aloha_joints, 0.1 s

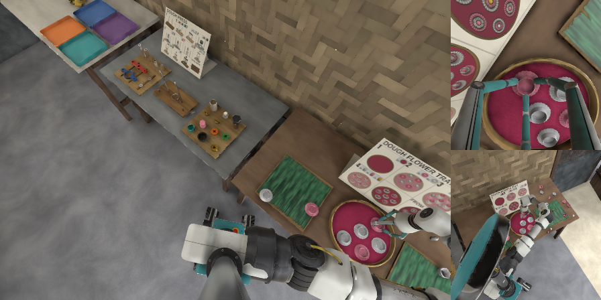R joints 51 105 -88 78 -70 56 -11, 249 -725 26, 0 0 -100, -93 37 0, 38, tips 0 -26 199, 23 13 199, -21 12 199. Torso joints 375. Base. Camera 52 -2 1077, 39 8 -92, 20 -98 -1
[0.886, 1.830, -1.533, 1.356, -1.226, 0.983, -0.195, 0.22, 0.000, -0.026, 0.199, 0.023, 0.013, 0.199, -0.021, 0.012, 0.199, 0.375, 0.000, 0.000, 0.000]

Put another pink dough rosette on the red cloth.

[0.886, 1.833, -1.529, 1.360, -1.229, 0.987, -0.191, 0.23, 0.000, -0.026, 0.199, 0.023, 0.013, 0.199, -0.021, 0.013, 0.200, 0.375, 0.000, 0.000, 0.000]
